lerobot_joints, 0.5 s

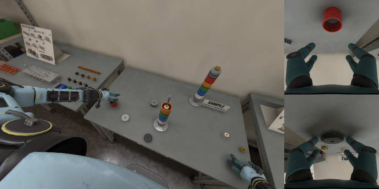R joints 37 79 -98 99 -38 -25 37, 411 -426 26, 70 -1 -72, 1 100 0, 67, tips 19 -40 131, 19 43 131, -19 42 131, -19 -43 131. L joints 39 85 -82 103 13 -14 -17, 478 429 111, 69 -7 -72, 9 100 0, 80, tips 18 48 131, 19 -48 131, -19 -48 131, -19 48 131. Torso joints 760. Base. Camera 121 32 715, 57 26 -78, 41 -91 0
{"right_j1.pos": 37.4, "right_j2.pos": 79.5, "right_j3.pos": -98.4, "right_j4.pos": 99.2, "right_j5.pos": -37.6, "right_j6.pos": -25.1, "right_j7.pos": 36.7, "right_grip.pos": 60, "right_thumb_x.pos": 18.7, "right_thumb_y.pos": -40.3, "right_thumb_z.pos": 130.8, "right_index_x.pos": 18.6, "right_index_y.pos": 42.9, "right_index_z.pos": 130.8, "right_middle_x.pos": -18.6, "right_middle_y.pos": 42.2, "right_middle_z.pos": 131.1, "right_ring_x.pos": -18.6, "right_ring_y.pos": -43.0, "right_ring_z.pos": 131.4, "left_j1.pos": 38.7, "left_j2.pos": 85.4, "left_j3.pos": -81.5, "left_j4.pos": 102.8, "left_j5.pos": 13.2, "left_j6.pos": -14.0, "left_j7.pos": -17.1, "left_grip.pos": 72, "left_thumb_x.pos": 18.1, "left_thumb_y.pos": 48.3, "left_thumb_z.pos": 131.3, "left_index_x.pos": 18.6, "left_index_y.pos": -47.9, "left_index_z.pos": 131.5, "left_middle_x.pos": -18.6, "left_middle_y.pos": -47.9, "left_middle_z.pos": 131.1, "left_ring_x.pos": -18.6, "left_ring_y.pos": 47.8, "left_ring_z.pos": 131.4, "t1.pos": 760.0, "forward.pos": 0.0, "left.pos": 0.0, "turn_left.pos": 0.0}

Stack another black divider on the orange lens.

{"right_j1.pos": 37.3, "right_j2.pos": 79.4, "right_j3.pos": -98.4, "right_j4.pos": 99.0, "right_j5.pos": -37.6, "right_j6.pos": -25.1, "right_j7.pos": 36.8, "right_grip.pos": 45, "right_thumb_x.pos": 18.6, "right_thumb_y.pos": -30.8, "right_thumb_z.pos": 130.8, "right_index_x.pos": 18.6, "right_index_y.pos": 35.3, "right_index_z.pos": 130.8, "right_middle_x.pos": -18.6, "right_middle_y.pos": 33.0, "right_middle_z.pos": 131.1, "right_ring_x.pos": -18.6, "right_ring_y.pos": -35.2, "right_ring_z.pos": 131.4, "left_j1.pos": 38.8, "left_j2.pos": 85.4, "left_j3.pos": -81.5, "left_j4.pos": 102.8, "left_j5.pos": 13.3, "left_j6.pos": -14.0, "left_j7.pos": -17.2, "left_grip.pos": 72, "left_thumb_x.pos": 18.1, "left_thumb_y.pos": 48.5, "left_thumb_z.pos": 131.3, "left_index_x.pos": 18.6, "left_index_y.pos": -48.3, "left_index_z.pos": 131.4, "left_middle_x.pos": -18.6, "left_middle_y.pos": -47.3, "left_middle_z.pos": 131.5, "left_ring_x.pos": -18.6, "left_ring_y.pos": 48.0, "left_ring_z.pos": 131.7, "t1.pos": 759.9, "forward.pos": 0.0, "left.pos": -0.1, "turn_left.pos": 0.0}
